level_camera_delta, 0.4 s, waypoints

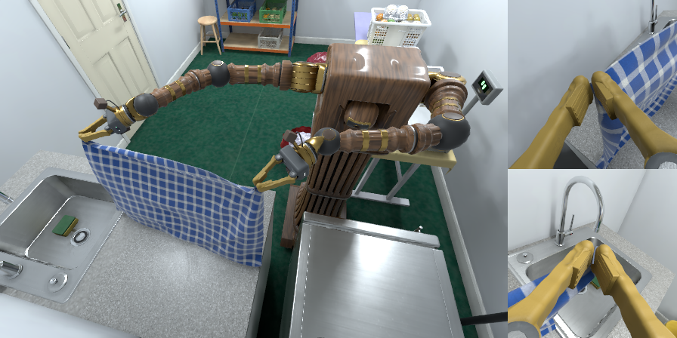R -547 487 521, -88 19 -44, -44 0 90, 1. L -5 485 323, -85 19 -49, -50 0 87, 2. Camera 1796, -3 79 61, 100 4 0

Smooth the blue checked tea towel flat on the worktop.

R507600537507505484499 L510600540509506484501
